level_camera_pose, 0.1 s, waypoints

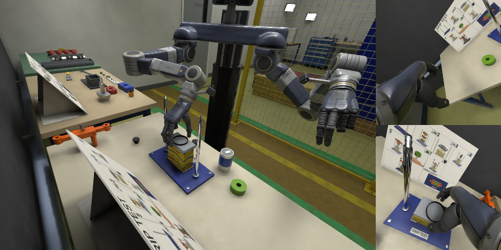R -13 380 533, 13 98 -15, -76 -1 -65, 74, tips 15 2 124, 24 91 126, 6 91 125, -10 40 62, -21 39 56. L 405 269 409, 2 94 -33, 68 23 70, 76, tips 14 -1 125, 24 -92 125, 6 -92 125, -10 -40 66, -22 -39 60. Base. Camera 517, 2 51 86, 100 -5 0
R497595383513598485424499435074t500500500i500500500m500500500r500500500l500500500 L601567352502594467568523570076t500500500i500500500m500500500r500500500l500500500 B500500500

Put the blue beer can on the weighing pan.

R492583380513598485424499435076t500499500i500501500m500501500r500500503l500500502 L589573358498595469577521560077t500501500i500499500m500499500r500501499
